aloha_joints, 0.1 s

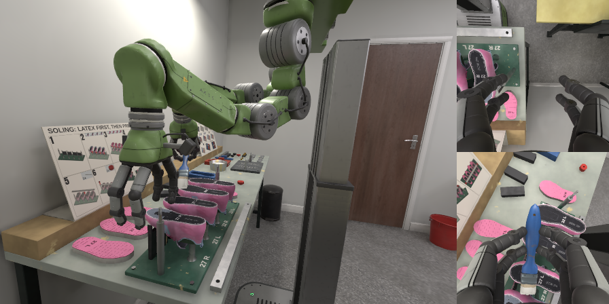R joints -59 29 56 11 40 -150 -90, 399 173 1059, 13 -45 -88, -91 -41 7, 17, tips 19 -16 146, 18 17 146, -18 12 146, -18 -18 146. L joints 58 -19 77 55 61 -149 -86, 298 540 1035, 0 0 -100, 0 100 0, 84, tips 18 50 146, 18 -50 146, -18 -51 146, -18 50 146. Torso joints 831. Base. Camera 64 866 1219, 24 -95 -18, -97 -25 5
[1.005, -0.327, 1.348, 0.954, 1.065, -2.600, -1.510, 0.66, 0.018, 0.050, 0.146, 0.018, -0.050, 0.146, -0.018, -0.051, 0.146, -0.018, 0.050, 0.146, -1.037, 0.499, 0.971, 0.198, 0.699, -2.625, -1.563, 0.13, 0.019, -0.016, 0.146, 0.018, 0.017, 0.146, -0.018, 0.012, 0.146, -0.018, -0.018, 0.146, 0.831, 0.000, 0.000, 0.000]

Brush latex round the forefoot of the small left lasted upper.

[1.005, -0.327, 1.348, 0.953, 1.065, -2.600, -1.509, 0.66, 0.018, 0.050, 0.146, 0.018, -0.051, 0.146, -0.018, -0.050, 0.146, -0.018, 0.051, 0.146, -1.037, 0.496, 0.928, 0.221, 0.680, -2.595, -1.581, 0.02, 0.019, 0.012, 0.131, 0.019, -0.022, 0.123, -0.018, -0.025, 0.122, -0.018, 0.018, 0.126, 0.831, 0.000, 0.000, 0.000]
